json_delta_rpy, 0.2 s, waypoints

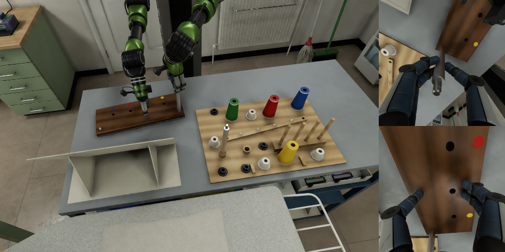R 485 -284 38, 0 0 -100, -100 -1 0, 73, tips 0 -45 145, 12 45 146, -12 46 146. L 523 -136 173, 4 1 -100, -94 -33 -4, 6, tips 0 12 145, 12 -12 147, -12 -10 146. Base. Camera 1207 -209 813, -59 10 -80, 21 98 -4

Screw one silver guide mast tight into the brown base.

{"right": {"position": {"x": -1.1, "y": 0.3, "z": -5.9}, "rotation": {"roll": 0.0, "pitch": 0.1, "yaw": 0.2}, "thumb": {"thumb_x": 0.0, "thumb_y": -0.1, "thumb_z": 0.4}, "index": {"index_x": 0.0, "index_y": -1.3, "index_z": 0.4}, "middle": {"middle_x": 0.0, "middle_y": -1.1, "middle_z": 0.0}}, "left": {"rotation": {"roll": 0.2, "pitch": 0.2, "yaw": -2.6}, "grip": 0.06, "thumb": {"thumb_x": 0.0, "thumb_y": 1.6, "thumb_z": 0.0}, "index": {"index_x": 0.0, "index_y": -1.7, "index_z": 0.1}, "middle": {"middle_x": 0.0, "middle_y": -1.6, "middle_z": 0.0}}, "base": {"forward": -0.3, "left": -0.3, "turn_left": 0.0}}
